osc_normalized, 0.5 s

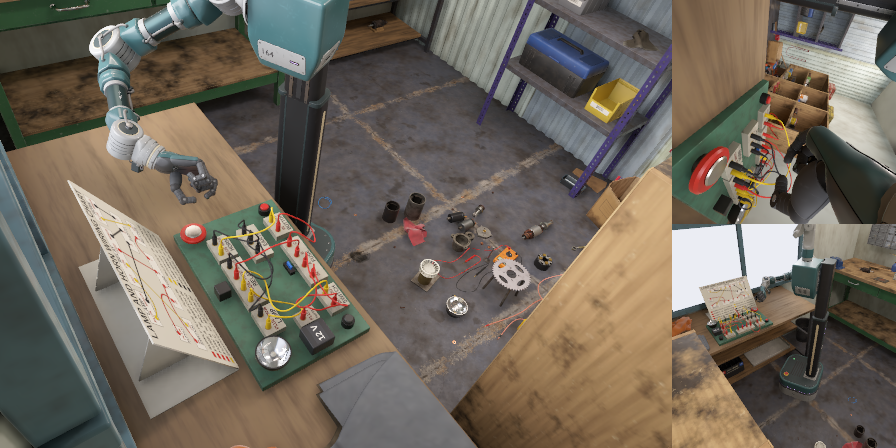R 458 16 917, 46 79 -41, -86 50 0, 9, tips 18 30 106, 18 64 108, 7 44 74, -10 40 66, -21 39 59. Base. Camera 1112 546 1791, -64 -19 -74, -43 89 14

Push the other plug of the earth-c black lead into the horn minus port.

[-0.262, -0.349, 0.267, -0.196, 0.140, -0.153, 0.81, 0.000, 0.000, 0.000, 0.000, 0.000, 0.000, 0.000, 0.000, 0.000, 0.000, 0.000, 0.000, 0.000, 0.000, 0.000, 0.000, 0.000, 0.000]
